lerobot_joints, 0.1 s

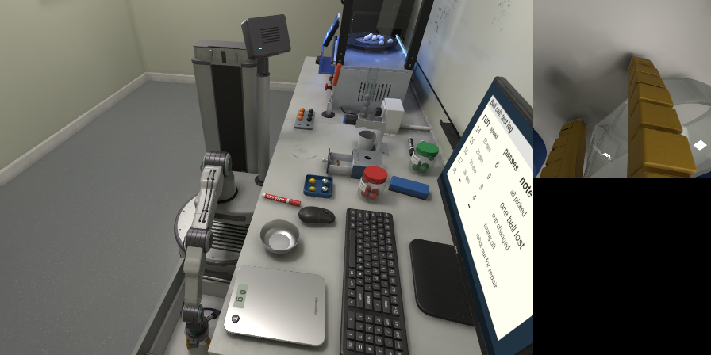R joints -5 104 42 34 27, 554 40 85, 0 0 -100, -39 -92 0, 75. Torso joints 47. Camera 1029 416 1397, -76 -16 -63, -20 98 0
{"j1.pos": -4.6, "j2.pos": 103.8, "j3.pos": 42.4, "j4.pos": 33.8, "j5.pos": 27.4, "grip.pos": 74, "t1.pos": 47.3}

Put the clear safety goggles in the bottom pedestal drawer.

{"j1.pos": -4.6, "j2.pos": 103.9, "j3.pos": 42.3, "j4.pos": 33.9, "j5.pos": 27.4, "grip.pos": 100, "t1.pos": 47.3}
